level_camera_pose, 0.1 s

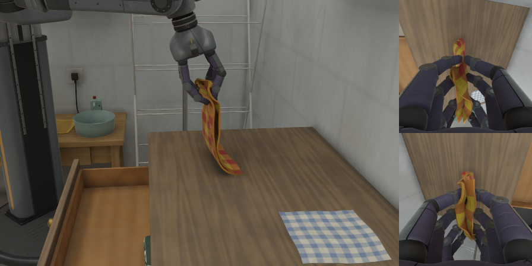R 27 317 1049, 32 95 5, -94 32 -10, 1, tips 22 -9 176, 22 11 177, -22 8 177, -22 -11 176. L 21 332 1159, 32 95 -1, 94 -31 12, 0, tips 22 4 176, 22 -16 177, -22 -11 176, -22 7 175. Camera 1314, 1 38 93, 100 -1 0
R507579512532595505406532490001t500500500i500500500m500500500r500500500 L505583540532595499594469512000t500500500i500500500m500500500r500500500

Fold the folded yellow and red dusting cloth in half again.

R503584512531595505406532490000t500536477i500449464m500451464r500548467 L501587539531595498595469511000t500466477i500550466m500549466r500454466
